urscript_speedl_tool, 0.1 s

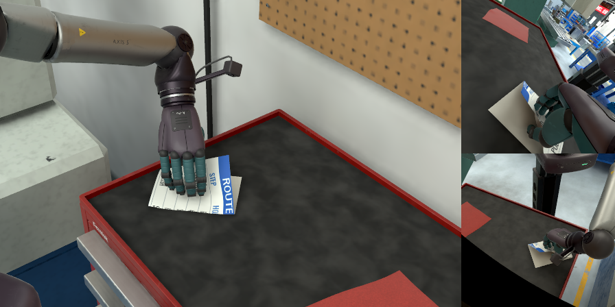R -51 703 844, 8 99 -8, 11 -9 -99, 27, tips 15 26 124, 21 68 125, 4 67 125, -12 64 122, -28 65 109. Camera 720, 1 60 80, 100 -1 0

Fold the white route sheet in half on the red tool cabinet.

speedl(in_tool([0.019, -0.004, -0.003, 0.08, 0.04, 0.45]), a=5)
rq_move(159)
set_thumb([0.000, 0.000, 0.000])
set_index([0.000, 0.000, 0.000])
set_middle([0.000, 0.014, -0.007])
set_ring([0.008, 0.026, 0.000])
set_little([0.000, 0.016, 0.000])
